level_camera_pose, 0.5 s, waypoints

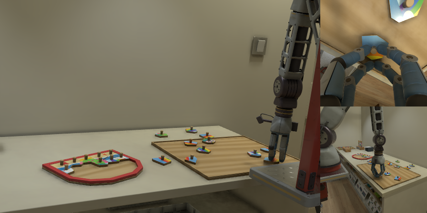R 458 441 1454, 0 100 0, 41 0 91, 9, tips 18 -12 147, 18 14 147, -18 7 147, -18 -6 147. Camera 478, 2 20 98, 100 -9 0
R615610613500600500541500591009t500500500i500500500m500500500r500500500

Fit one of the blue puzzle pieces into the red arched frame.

R598602608500600500524500597000t500506498i500492497m500494497r500508496
